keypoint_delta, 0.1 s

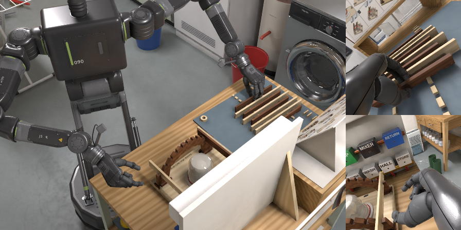R -141 1097 768, 80 57 18, 22 0 -98, 30, tips 15 16 124, 15 78 126, 7 44 74, -10 40 66, -21 39 60. L 323 1211 1261, 16 97 -21, -60 26 76, 13, tips 15 -32 125, 23 -61 125, 6 -60 125, -10 -40 66, -22 -39 60. Base. Camera 2107, -2 72 69, 100 2 0

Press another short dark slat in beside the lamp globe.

R500500500500500504502500496t500500500i500501500m500500499r500500500l500500500 L501501500496501503501499496t500500500i500501500m500500500r500500500l500500499 B500500500
